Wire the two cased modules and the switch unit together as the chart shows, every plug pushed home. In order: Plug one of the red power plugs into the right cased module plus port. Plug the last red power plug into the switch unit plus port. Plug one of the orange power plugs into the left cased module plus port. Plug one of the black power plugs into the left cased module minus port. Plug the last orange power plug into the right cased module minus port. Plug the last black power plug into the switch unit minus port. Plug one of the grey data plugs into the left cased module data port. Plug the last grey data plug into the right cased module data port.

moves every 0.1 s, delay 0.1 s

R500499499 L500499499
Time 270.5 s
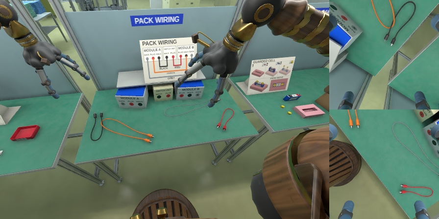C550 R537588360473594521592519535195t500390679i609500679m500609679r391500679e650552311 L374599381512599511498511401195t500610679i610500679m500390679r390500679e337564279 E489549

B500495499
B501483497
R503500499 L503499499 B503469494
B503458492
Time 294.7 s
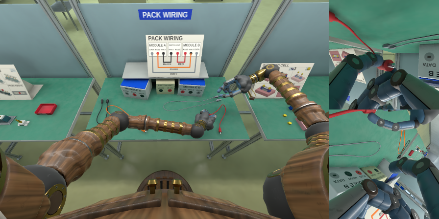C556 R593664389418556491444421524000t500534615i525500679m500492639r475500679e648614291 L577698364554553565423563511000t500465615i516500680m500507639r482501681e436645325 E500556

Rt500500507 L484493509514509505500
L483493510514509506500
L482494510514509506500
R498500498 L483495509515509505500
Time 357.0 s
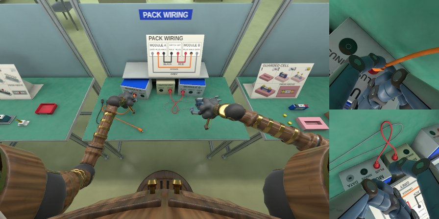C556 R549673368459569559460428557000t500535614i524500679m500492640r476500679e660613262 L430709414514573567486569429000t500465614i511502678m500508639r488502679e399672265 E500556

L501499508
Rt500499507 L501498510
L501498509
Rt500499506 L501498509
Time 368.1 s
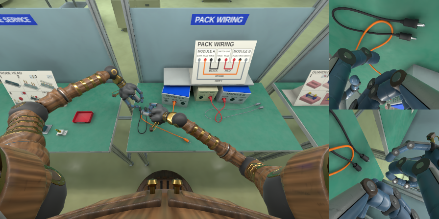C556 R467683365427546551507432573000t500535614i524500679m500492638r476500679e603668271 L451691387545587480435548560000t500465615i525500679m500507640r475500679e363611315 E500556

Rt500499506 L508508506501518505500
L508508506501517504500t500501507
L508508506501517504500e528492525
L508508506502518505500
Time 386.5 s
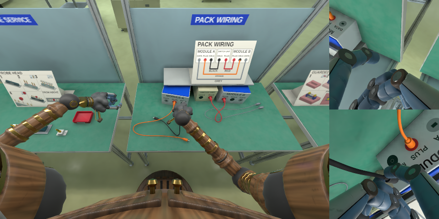C556 R531696378514572568515430570000t500535614i512500678m500492639r489500678e595674261 L417675378548570554454572448000t500465614i525500679m500508639r475500679e335612249 E500556

L495495492500486500500
L497497494500492501500
Lt500501506
hold
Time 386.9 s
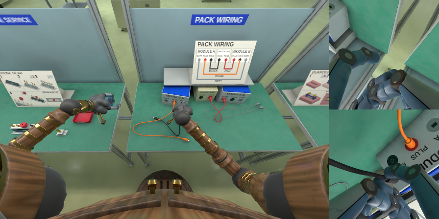C556 R531696378514572568515430570000t500535614i512500678m500492638r489500678e594674261 L414673376536570562465572440000t500465615i525500679m500508639r475500679e339621241 E500556

L501499499500500500500
R501501499
R501508500498500501500 Lt500500507
R501516502496499501500
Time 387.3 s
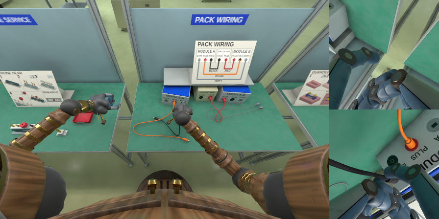C556 R531697378514572568515431571000t500535614i512501678m500492639r489500678e594674261 L414673376536570562465572440000t500465614i525500679m500508639r475500679e339621240 E500556

R501521506495499501500
R502523509495499501500
R502518511495499501500
R503512512496499501500e484504502 Lt500501506
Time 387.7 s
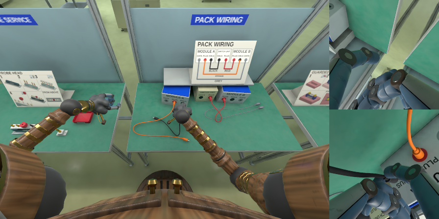C556 R532706381513578562514437576000t500535614i512500678m500492639r489500678e590675262 L414673376536570562465572440000t500465615i525500679m500508639r475500679e339621241 E500556

R503507511 L501499499
R503504508500500501500
R503501504
Lt500500507
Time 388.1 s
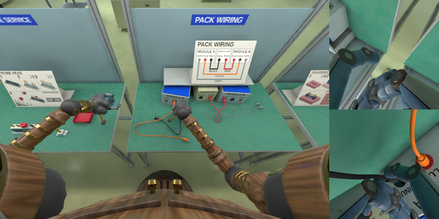C556 R533710386512580559515439578000t500534614i512500678m500492639r489500678e587676263 L414674376536570562465572440000t500465614i525500679m500508639r475500679e339621241 E500556

R501499499
hold
R501499500
R501498502
R501498505 Lt500501506
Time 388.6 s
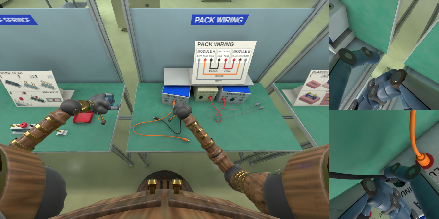C556 R533710386511579560515439578000t500535614i512500678m500492639r489500678e586676263 L414674376536570562465572440000t500465615i525500679m500508639r475500679e339621241 E500556

R502498506
R502499505
R503500505501500500500
R503500505 Lt500500507
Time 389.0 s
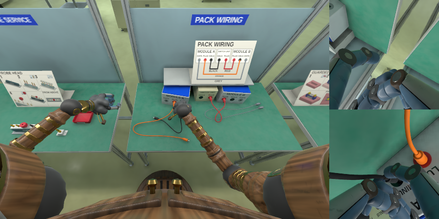C556 R533709389511579560515439578000t500534614i512500678m500492639r489500678e585676265 L414674376536570562465572440000t500465614i525500679m500508639r475500679e339621241 E500556

hold
hold
hold
R503498505
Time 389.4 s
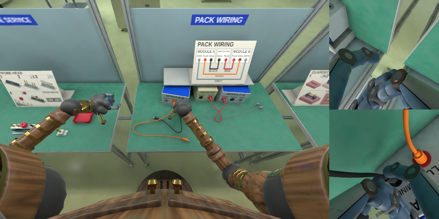C556 R533709390511579560515439578000t500535614i512499678m500492639r489498678e585676265 L414673376536570562465572440000t500465615i525500679m500508639r475500679e339621241 E500556

R504497508 Lt500501506
R504497509
R504498509
R505498509r513507492
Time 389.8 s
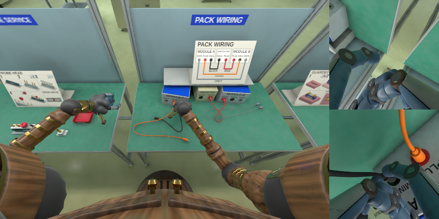C556 R533709393511579560515439578000t500534614i512494678m500492639r489494677e584676268 L414673376536570562465572440000t500465614i525500679m500508639r475500679e339621241 E500556

R506499510r513508493 Lt500500507
R506499511
R506499511
R506499510t500500507
